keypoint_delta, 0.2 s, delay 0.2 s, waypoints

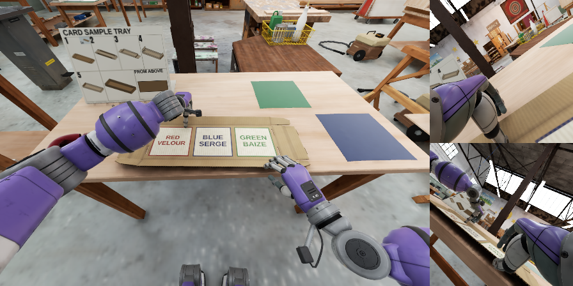R 166 390 198, -27 70 67, -26 -72 65, 23, tips 15 28 124, 21 65 125, 3 66 126, -12 66 122. L -110 402 488, 1 95 32, -3 32 -95, 46, tips 5 17 120, 20 -42 115, 5 -45 116, -11 -46 115. Base. Camera 1274, 0 78 62, 100 0 0

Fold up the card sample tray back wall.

R514486511501518477483498499t500490500i500511500m501511500r500511500 L498506499500495518500503488t500495502i500500500m500500501r500500500 B500500500
